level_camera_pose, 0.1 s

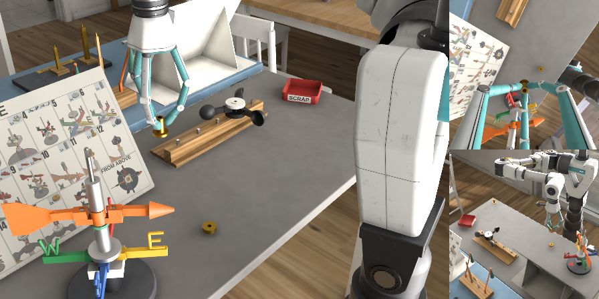R -120 464 795, 0 100 -1, 73 0 -69, 11, tips 0 -11 198, 11 6 198, -10 7 198. Base. Camera 1462, 0 55 83, 100 0 0
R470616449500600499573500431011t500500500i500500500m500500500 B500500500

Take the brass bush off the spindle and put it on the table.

R476634460500600500573500431000t500509497i485491494m515493494
